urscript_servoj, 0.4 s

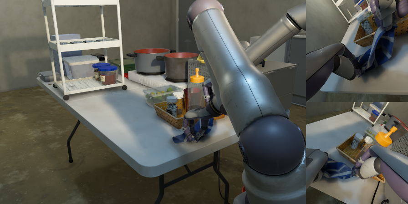R joints -28 51 96 -56 15 56, 586 70 109, -13 9 -99, 92 38 -8, 0, tips 17 42 138, 23 55 138, 6 53 138, -12 53 134. L joints -13 49 133 -116 61 165, 517 168 18, 11 9 -99, -74 -66 -14, 0, tips 16 -39 136, 23 -56 138, 6 -55 138, -12 -53 133. Camera -368 519 481, 93 -20 -32, -22 -98 -3
servoj([-0.4864, 0.8911, 1.6826, -0.9784, 0.2591, 0.9779]) # right
rq_move(255) # right
set_thumb([0.017, 0.042, 0.138]) # right
set_index([0.023, 0.055, 0.138]) # right
set_middle([0.006, 0.053, 0.138]) # right
set_ring([-0.012, 0.053, 0.134]) # right
servoj([-0.2217, 0.8536, 2.3145, -2.0286, 1.0574, 2.8782]) # left
rq_move(255) # left
set_thumb([0.016, -0.039, 0.136]) # left
set_index([0.023, -0.056, 0.138]) # left
set_middle([0.006, -0.055, 0.138]) # left
set_ring([-0.012, -0.053, 0.133]) # left

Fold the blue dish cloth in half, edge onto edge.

servoj([-0.4865, 0.8913, 1.6822, -0.9775, 0.2597, 0.9772]) # right
set_thumb([0.020, 0.072, 0.125]) # right
set_index([0.021, 0.037, 0.130]) # right
set_middle([0.005, 0.044, 0.134]) # right
set_ring([-0.012, 0.054, 0.134]) # right
servoj([-0.2213, 0.7743, 2.3194, -1.9845, 0.9930, 2.7928]) # left
set_thumb([0.019, -0.066, 0.126]) # left
set_index([0.022, -0.037, 0.130]) # left
set_middle([0.005, -0.047, 0.133]) # left
